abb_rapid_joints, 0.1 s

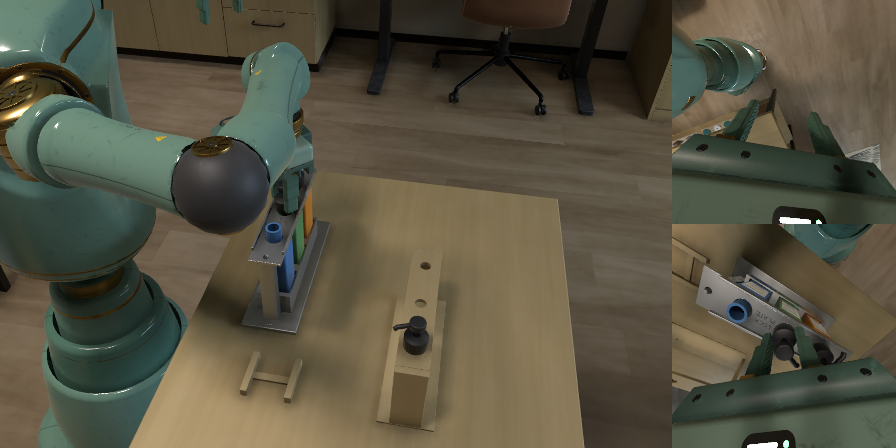R joints 112 53 -104 130 -115 100 -154, 368 -203 165, 0 0 -100, -32 95 0, 31. L joints -20 134 47 129 158 -99 33, 331 237 293, -7 11 -99, 86 51 0, 68. Torso joints 330. Base. Camera 265 -966 776, 18 73 -66, 97 -24 0
T_ROB_R: MoveAbsJ [112.1,52.9,-103.8,130.2,-114.8,99.6,-153.6], vmax, fine, tool0;
T_ROB_R: g_MoveTo 30.8;
T_ROB_L: MoveAbsJ [-19.9,134.1,47.4,128.6,157.9,-98.9,32.5], vmax, fine, tool0;
T_ROB_L: g_MoveTo 68.4;
Set_torso [330.0];
Set_base [0.0,0.0,0.0];

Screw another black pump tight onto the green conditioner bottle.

T_ROB_R: MoveAbsJ [111.5,52.9,-103.4,130.1,-115.2,99.8,-149.5], vmax, fine, tool0;
T_ROB_R: g_MoveTo 25.8;
T_ROB_L: MoveAbsJ [-19.9,134.2,47.4,128.5,157.9,-98.9,32.5], vmax, fine, tool0;
